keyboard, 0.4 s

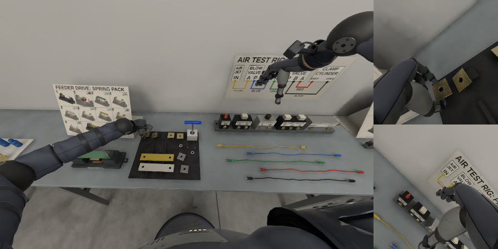R 301 264 399, 0 100 0, -18 0 98, 96, tips 15 -12 123, 21 106 124, 4 106 125, -13 107 122, -28 104 102. L -249 587 452, 0 100 4, -2 4 -100, 20, tips 15 -22 125, 15 -70 125, 7 -44 64, -9 -41 57, -21 -40 52. Base. Camera 621, 0 75 66, 100 0 0

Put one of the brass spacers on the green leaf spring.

L> a46 r26 s44 x15 middle 0 -1 -1 ring -1 -1 -1 little 0 -1 -1
